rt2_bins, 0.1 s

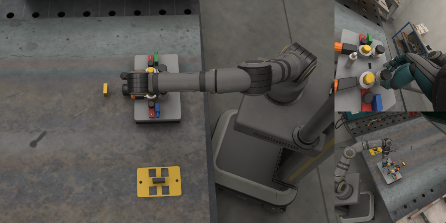R 434 203 105, 0 0 -100, -40 -92 0, 35, tips 12 16 105, 20 63 105, 5 63 105. Base. Camera 216 764 1215, 14 -40 -91, -93 -36 1

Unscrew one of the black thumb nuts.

0 128 128 128 128 128 133 171 128 129 128 128 128 128 128 128 128 128 128 128
